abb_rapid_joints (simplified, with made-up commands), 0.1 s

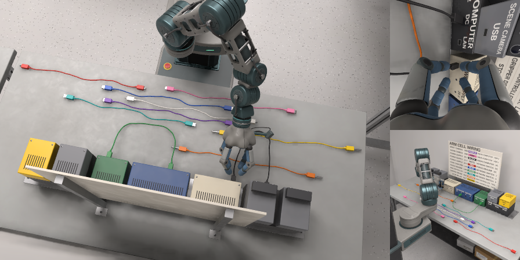R joints 5 -63 31 121 36 -4 91, 623 252 76, 73 6 -68, 53 -67 51, 39, tips 0 -29 157, 28 0 157, 0 28 157, -29 0 158. Torso joints 581. Base. Camera 927 152 1248, -33 -5 -94, -17 98 1
MoveAbsJ [5.1,-63.3,31.0,121.5,36.1,-3.8,91.0], v10, fine, tool0;
g_MoveTo 38.7;
Set_thumb [0.0,-29.4,157.4];
Set_index [28.2,0.0,156.8];
Set_middle [0.0,28.3,156.8];
Set_ring [-29.5,0.0,157.6];
Set_torso [581.0];
Set_base [0.0,0.0,0.0];

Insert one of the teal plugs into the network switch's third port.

MoveAbsJ [10.5,-67.7,22.8,130.3,30.7,-8.6,84.3], v400, fine, tool0;
g_MoveTo 38.9;
Set_thumb [0.0,-29.2,157.5];
Set_index [28.4,0.0,157.1];
Set_middle [0.0,28.4,157.1];
Set_ring [-29.8,0.0,157.4];
